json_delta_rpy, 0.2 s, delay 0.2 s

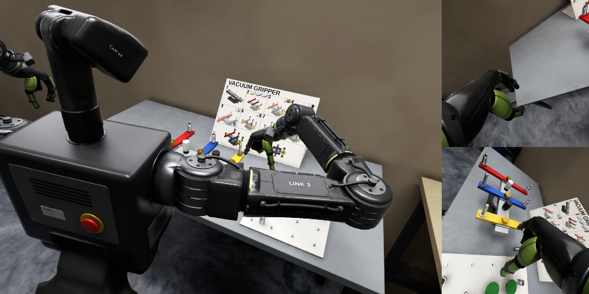R 411 -305 147, 1 0 -100, 55 84 0, 71, tips 15 -12 123, 15 104 124, 6 44 75, -10 40 66, -21 39 60. L 328 421 266, 0 0 -100, -100 0 0, 42, tips 15 -19 124, 23 -76 125, 6 -76 125, -10 -40 66, -21 -39 59. Base. Camera -358 -343 660, 83 18 -53, 25 -97 6

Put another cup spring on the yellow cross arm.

{"right": {"position": {"x": 36.1, "y": -7.3, "z": -16.8}, "rotation": {"roll": -2.6, "pitch": -5.1, "yaw": 5.1}, "grip": 0.49, "thumb": {"thumb_x": 0.2, "thumb_y": 7.4, "thumb_z": 0.2}, "index": {"index_x": 0.0, "index_y": -2.0, "index_z": -0.4}}, "left": {"position": {"x": 0.5, "y": 0.0, "z": -0.1}}}
